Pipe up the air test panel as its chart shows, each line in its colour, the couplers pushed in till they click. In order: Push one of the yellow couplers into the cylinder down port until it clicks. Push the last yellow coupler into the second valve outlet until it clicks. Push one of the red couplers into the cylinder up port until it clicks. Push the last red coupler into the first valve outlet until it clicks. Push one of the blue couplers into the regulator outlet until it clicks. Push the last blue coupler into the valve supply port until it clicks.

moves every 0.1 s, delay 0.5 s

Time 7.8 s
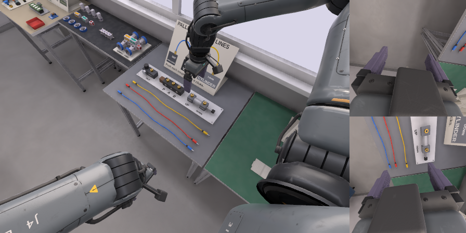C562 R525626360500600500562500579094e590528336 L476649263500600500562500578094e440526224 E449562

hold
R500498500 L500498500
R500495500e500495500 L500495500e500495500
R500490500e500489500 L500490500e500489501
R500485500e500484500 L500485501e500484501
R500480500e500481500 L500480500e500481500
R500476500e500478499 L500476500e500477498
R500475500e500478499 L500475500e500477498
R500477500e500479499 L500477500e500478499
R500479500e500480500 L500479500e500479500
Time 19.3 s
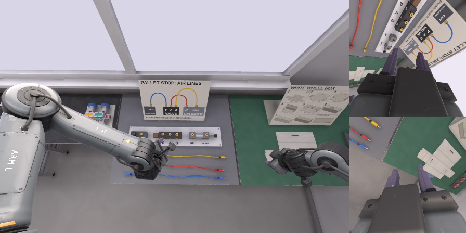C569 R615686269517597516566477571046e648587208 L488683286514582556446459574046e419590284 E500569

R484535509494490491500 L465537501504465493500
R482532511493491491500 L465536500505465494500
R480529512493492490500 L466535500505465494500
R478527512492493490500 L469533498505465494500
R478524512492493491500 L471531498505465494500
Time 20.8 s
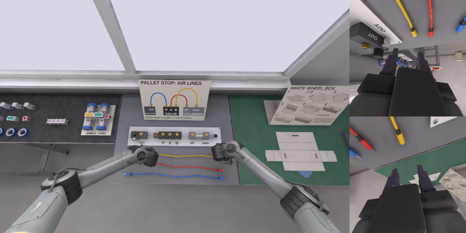C569 R586735279559581500508493599046e599638233 L441735285439577520461493408046e416639238 E500569

hold
hold
R500506501500501500478 L499506500500499500478
R500514501 L499514499500497500500
R500520501 L500521499500497499500
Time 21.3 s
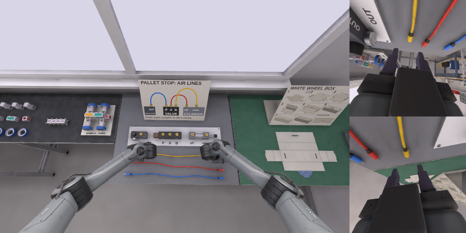C569 R581739279564577500500501600046e592640237 L437739283436576505492500400046e420641236 E500569

R500523501 L499523500500497499500
R500519501 L499518500500498500500
R499511501 L500511500
R500505500 L501505500
hold
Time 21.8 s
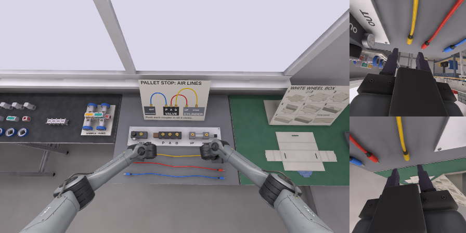C569 R581743280565576499501501600041e588639240 L437743283435576504494500400038e424641238 E500569

hold
R500500500501500500476 L500500500500500500476
hold
L500500500
hold
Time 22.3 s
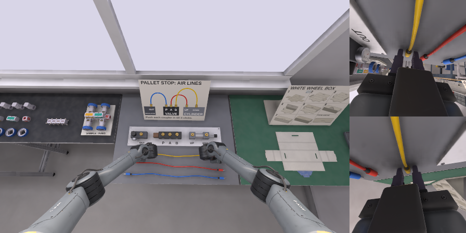C569 R581750280565576499501501600024e583640243 L437750283436576502496500400024e430642240 E500569

hold
hold
R500499500
R499495499500502502500 L502496499500498498500
R498490499500504504500 L504490499500496496500
